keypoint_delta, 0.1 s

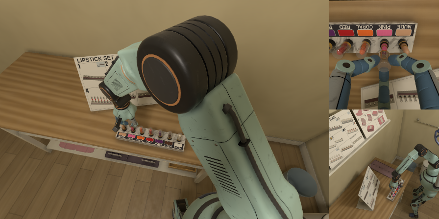R -161 621 349, 0 100 4, -74 -2 67, 15, tips 0 -16 146, 14 8 146, -13 7 147. Base. Head -3 56. Camera 746, 0 83 56, 100 0 0

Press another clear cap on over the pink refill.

R499504500490500510512501490t500510495i487492493m514492492 B500500500
